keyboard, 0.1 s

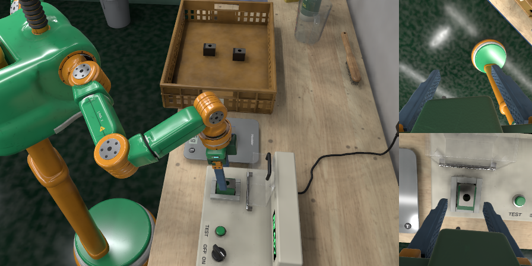R 45 736 476, 15 99 -1, -13 0 -99, 55. L -320 581 1125, 0 100 0, 63 0 -78, 80. Camera 870, -2 77 64, 100 2 0

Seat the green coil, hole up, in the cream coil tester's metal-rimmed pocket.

R> a8 r14 w3
